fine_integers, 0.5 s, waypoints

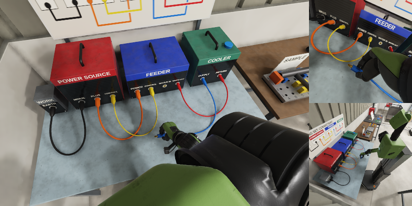R 305 -219 62, 16 19 -97, 94 -34 9, 9, tips 16 34 124, 23 58 126, 7 59 125, -10 43 56. Base. Head -33 58. Camera 108 -38 800, 44 -29 -85, -55 -84 0
30498,-21919,6179,-24876,-17685,-3788,927,1608,3420,12394,2281,5820,12572,664,5874,12473,-987,4273,5562,0,0,0,-5765,10129

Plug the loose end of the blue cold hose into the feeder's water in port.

32407,-23757,6615,-25784,-14959,-3056,8,1986,5950,11380,2060,4266,11947,541,4762,11872,-985,4277,5555,-3,0,0,-5762,10129
